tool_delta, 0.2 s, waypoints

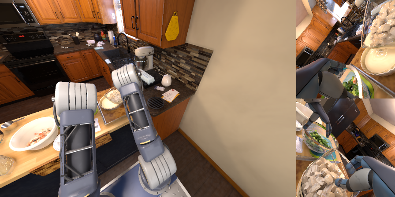R -238 516 669, -25 97 -1, -93 -24 29, 26, tips 16 32 105, 18 72 92, 4 71 93, -11 69 91. L -440 561 536, -8 97 24, 32 26 -91, 81, tips 13 10 103, 18 -89 104, 3 -89 105, -11 -90 102. Camera 1701, 0 69 73, 100 0 0

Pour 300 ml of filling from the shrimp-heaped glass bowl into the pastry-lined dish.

R500501494495500500486t501519492i500496497m500499500r500498498 L500500501500499499500
